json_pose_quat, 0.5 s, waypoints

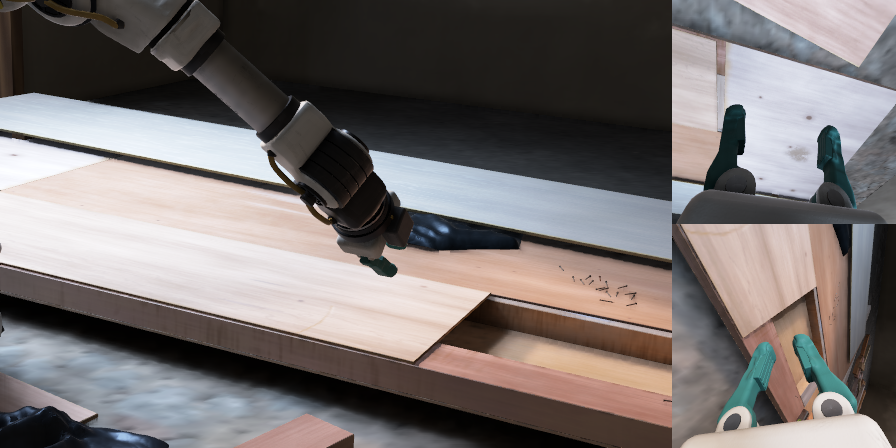R 310 -681 222, 76 -2 -65, 65 -1 76, 19. L 359 355 327, 0 0 -100, 0 100 0, 72. Camera -808 -1166 607, 86 43 -28, 46 -89 5
{"right": {"position": [0.310, -0.681, 0.222], "rotation": [0.298, 0.650, 0.636, 0.290], "gripper": 0.019}, "left": {"position": [0.359, 0.355, 0.327], "rotation": [0.001, 0.000, 1.000, 0.000], "gripper": 0.072}}

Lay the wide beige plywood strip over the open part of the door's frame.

{"right": {"position": [0.310, -0.681, 0.223], "rotation": [0.298, 0.649, 0.636, 0.292]}}
